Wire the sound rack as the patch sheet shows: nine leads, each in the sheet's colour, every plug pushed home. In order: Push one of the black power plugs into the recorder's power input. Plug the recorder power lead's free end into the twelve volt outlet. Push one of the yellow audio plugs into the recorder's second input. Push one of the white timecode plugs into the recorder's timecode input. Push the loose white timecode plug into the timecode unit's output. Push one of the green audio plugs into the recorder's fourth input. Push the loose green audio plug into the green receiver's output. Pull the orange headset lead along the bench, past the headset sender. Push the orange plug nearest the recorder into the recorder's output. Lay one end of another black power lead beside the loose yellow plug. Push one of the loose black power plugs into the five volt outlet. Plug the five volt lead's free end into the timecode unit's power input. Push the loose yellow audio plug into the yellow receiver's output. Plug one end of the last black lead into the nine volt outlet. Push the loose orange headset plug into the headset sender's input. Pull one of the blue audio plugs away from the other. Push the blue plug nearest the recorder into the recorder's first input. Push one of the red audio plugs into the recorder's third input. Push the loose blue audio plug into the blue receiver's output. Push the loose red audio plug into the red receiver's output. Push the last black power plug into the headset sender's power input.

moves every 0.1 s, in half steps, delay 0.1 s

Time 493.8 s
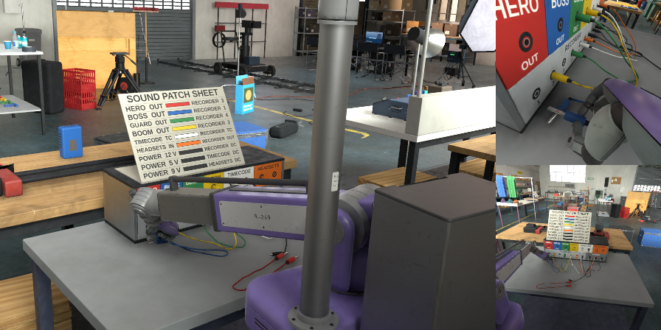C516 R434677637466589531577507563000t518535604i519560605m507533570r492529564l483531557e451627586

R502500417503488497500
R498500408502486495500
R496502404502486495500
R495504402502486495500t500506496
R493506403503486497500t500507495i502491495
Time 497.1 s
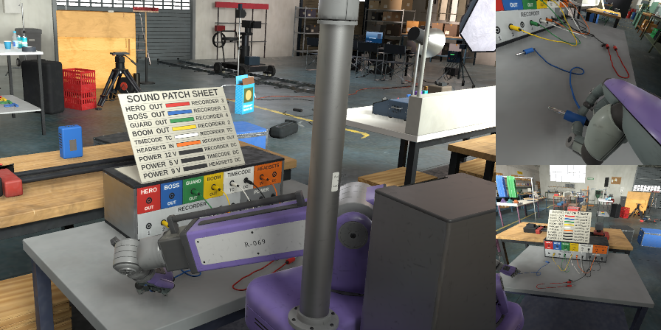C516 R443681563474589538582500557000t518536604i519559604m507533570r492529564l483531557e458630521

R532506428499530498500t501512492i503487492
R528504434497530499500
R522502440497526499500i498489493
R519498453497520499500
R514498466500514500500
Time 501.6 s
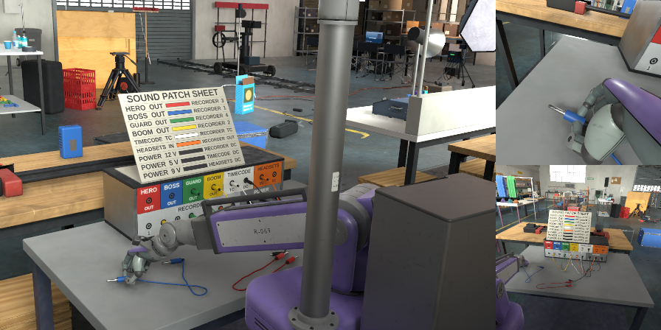C516 R420684585460589479452500588000t518536604i519559604m507533570r492529564l483531557e476632559

hold
hold
Rt500513490i502490495
R503502501
R503506501
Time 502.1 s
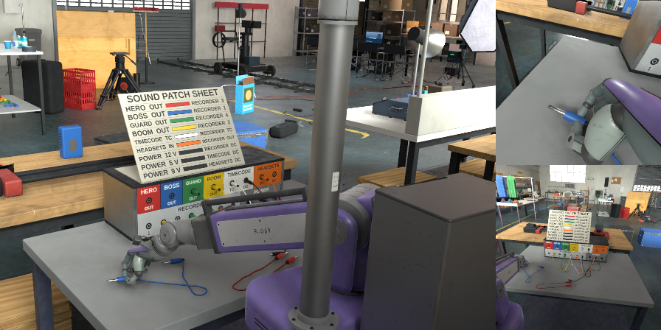C516 R420684585460589478452500588000t518536604i520559604m507533570r492529564l483531557e476633559

R503508501
R503506501
R503506501
R502506499
R502506499
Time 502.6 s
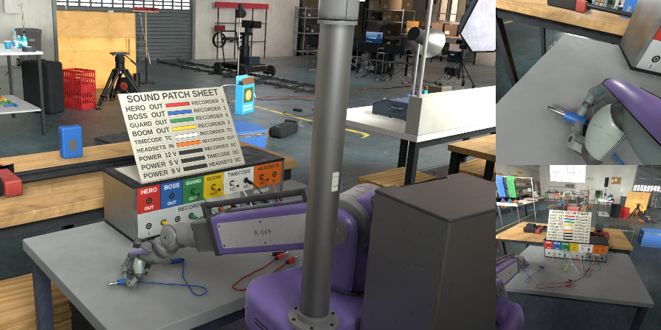C516 R420686585460589479452500588000t518536604i520559604m507533570r492529564l483531557e476635559

R503498501
hold
hold
R502498499
hold
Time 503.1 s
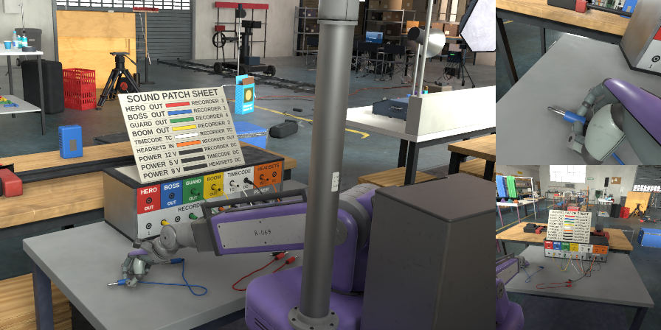C516 R420686585460589479452500588000t518536604i520559604m507533570r492529564l483531557e476634559

hold
hold
Rt501510492i501492496
Rt500504498i500497499r500500499
Rt500499500i500501500r500500501
Rr499500500
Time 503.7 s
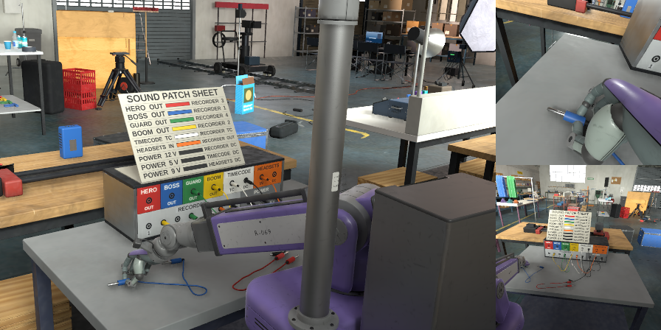C516 R420686585460589479452500588000t517536604i520560605m507533570r493529564l483531557e476634559

Rt500499500r500500499
Rt500499500i500501500r500500499
Rt500496500i500503501
Rt500492501i499507501m500500505r500500503l500500503
Rt500494501i498506501m500501510r499500503l500500505
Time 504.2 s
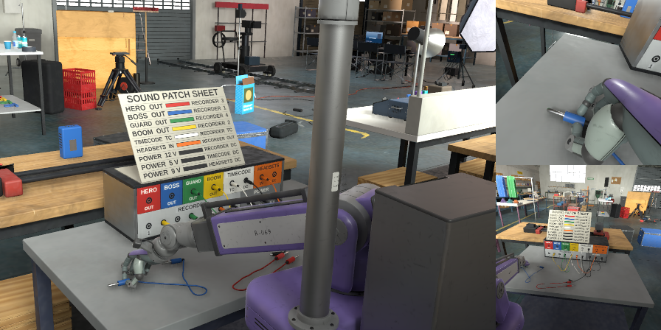C516 R420686585460589478452500588002t517531604i520564605m507533571r493529565l483531557e476634559

Rt500498500i498503500m500502511r499501509l499501510
Rm500503510l500500506
Rt500501499i500499499m500503507r500501504
Rm500501503r500501503l500501502
Rm499501503r500501503l500502504
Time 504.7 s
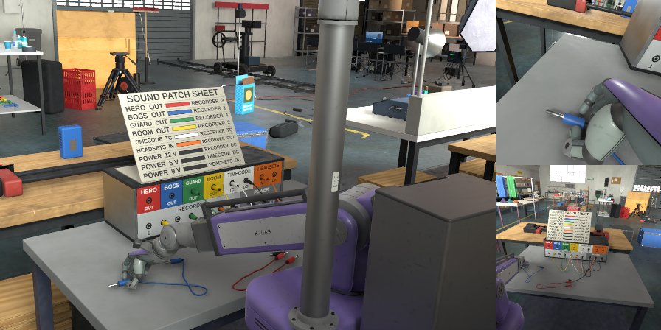C516 R420686585460589478452500588007t518529604i518567605m507536585r492530574l482531565e476634559

hold
Rm500501502r499501503l500501504
R502492499l500500503
R500484500r500500501l500500501
R504472505l500500501
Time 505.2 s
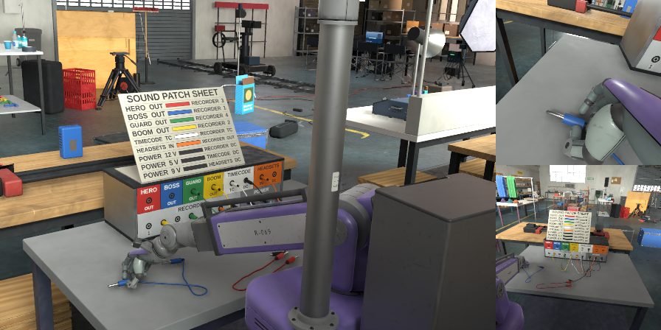C516 R420685585460589479452500588007t517529604i518567605m507536587r491531578l482533570e476633559

R509460511
R524460525
R542472543500502500500
R556486559
R560494574500502500500
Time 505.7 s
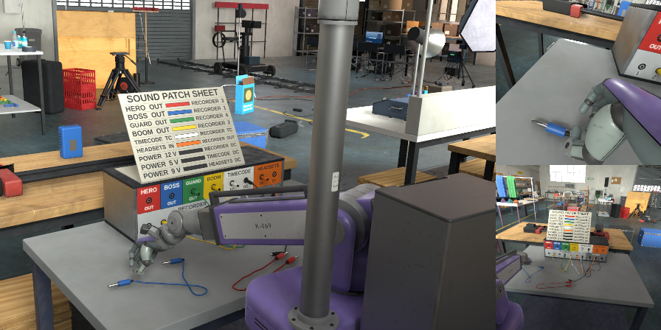C516 R427678593460589479453500588007t517529604i518567605m507536587r492531578l482532570e482627565

R560498581500502500500
R562496580
R566496578500504500500
R569500575
R562510565
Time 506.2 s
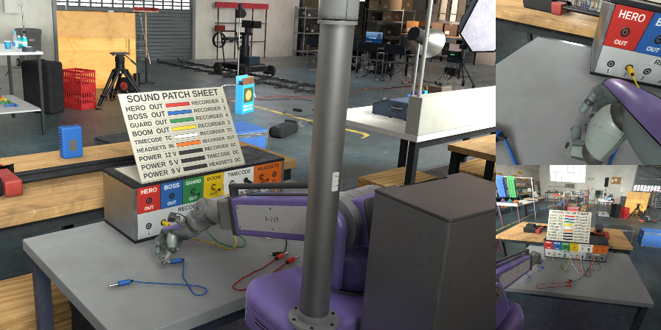C516 R443677613459589479455500589007t517529604i518567605m507536587r492531578l482532570e494627581

R551520548
R537522532
R526520519
R515514509
R506506504
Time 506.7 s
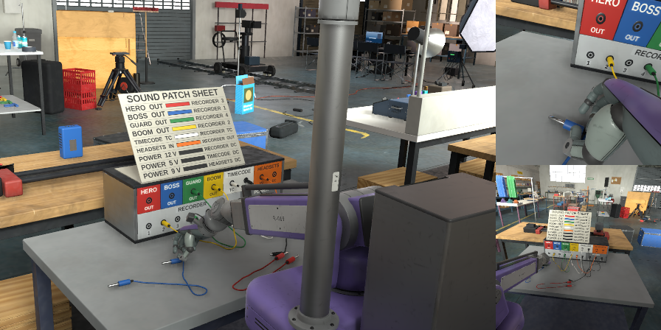C516 R451682621459589479455500589007t517529604i518567605m507536587r492531578l482532570e501632588

hold
hold
hold
R501500497499500498500
R499502494497500497500
R499504492494500496500
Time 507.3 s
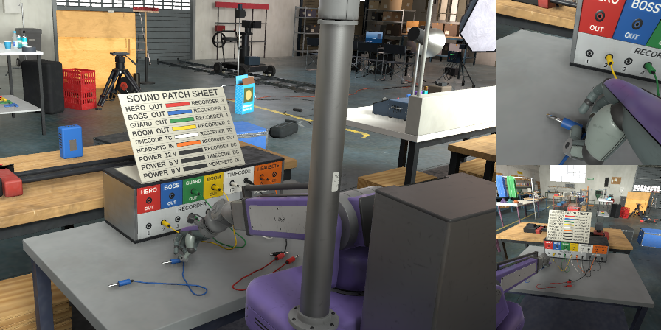C516 R452683621460589479455501589007t517529604i518567605m507536587r492531578l482532570e500632588

R499504494494498496500
R500506496
R501508497
R501510497498500501500
R500510500
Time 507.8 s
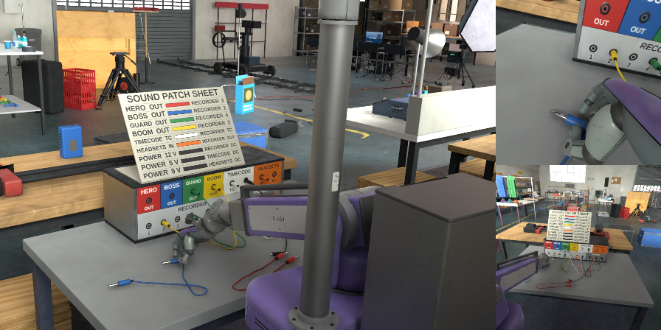C516 R451685619462589476454505589007t517529604i518567605m507536587r492531578l482532570e499633588

R503508501
R502506499
R501506497
R501506497
R502498499
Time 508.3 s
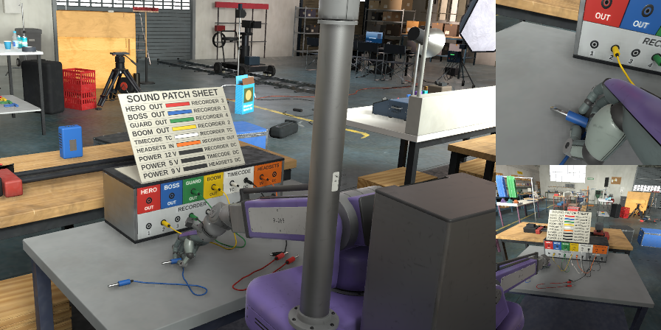C516 R451687619462589475454505589007t517529604i518566604m507536587r492531578l482532570e499634589

Ri499500501
Ri499500501
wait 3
Rt500501500
Rt500504500i500496500
Rt500505500
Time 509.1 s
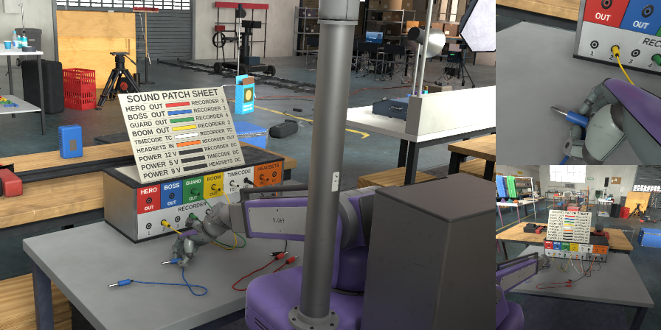C516 R451687619462589475454505589006t518530604i518566605m507537587r492531578l482532570e499634589

Ri501495499
Ri501495499
Ri501495499
Rt500498500i500499500
Rt500502498i500497498m500499498r500500498l501500499
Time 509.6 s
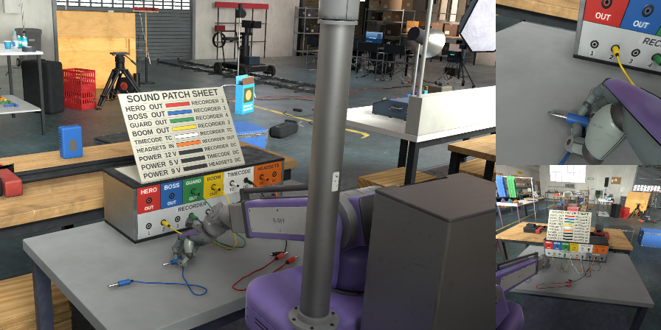C516 R451687619462589475454505589000t517533604i519560604m507537587r492531578l482532570e499634589

R502500499t501504498i501495498m500498496r500499496l502499496
R502502499m500498496
Rt500504498m500498496r500499496l501499496
Ri501495498m500498496r500499496l501499496
Rt500504498m500498496r500499496l501499496
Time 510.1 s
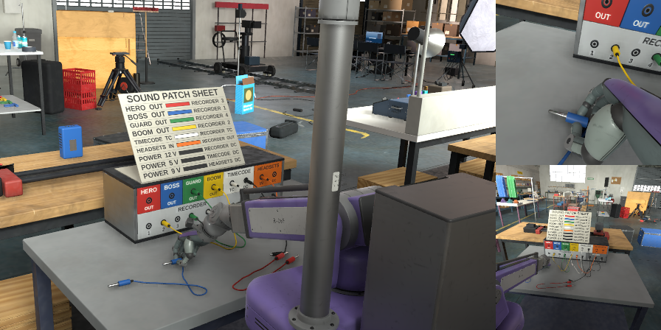C516 R451687619462589475454505589000t518534604i519559604m507534581r492530574l483531565e499634589

R500502500t500504498m500499496r500499496l501500496
Ri500495497m500499496r500499496l501500497
Rm500499496r500499496
hold
Rm500500497r500500497l500500499
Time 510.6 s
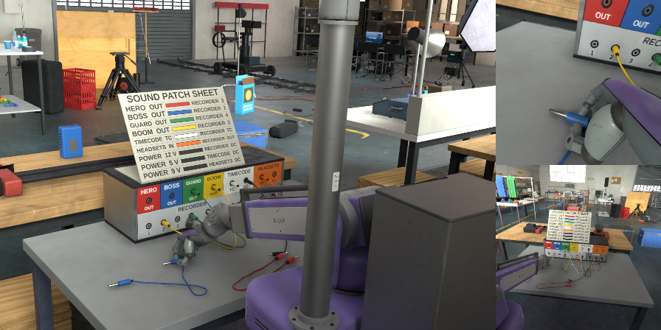C516 R451687619462589475454505589000t518535604i519559604m507532574r492529568l483531559e499634589

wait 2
Rt500506497i502493497r500501498
R500500500t500510495i502489494
Rt500512493i502487492m500500498r500500497
Rr500500496l501500499
R502502499t501513493m500500498
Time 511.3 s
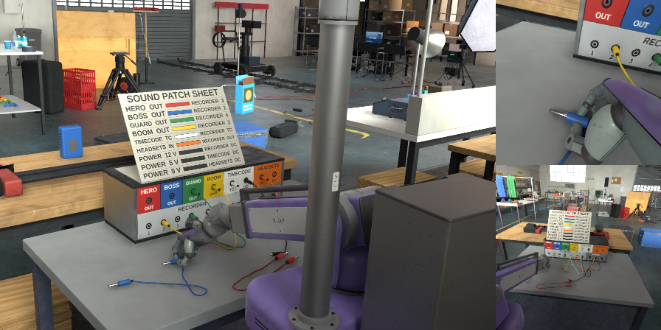C516 R451687619462589475454505589000t518535605i522558603m507532572r492529566l483530558e499634589

Rt501513492m500500498
hold
hold
R500490500i498490494
R497482503t501511493i498491495l500501500
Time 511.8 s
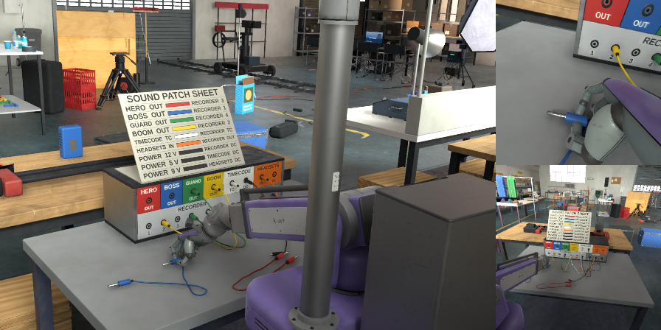C516 R451687619462589475454505589000t517535605i524557603m507532570r492529565l483531557e499634588

R494478507500502500500t501510494
R493482509500506500500t501509494i497492496
R494486507500512500500t501508494
R496490506500520500500
R495492504500526500500t502508495
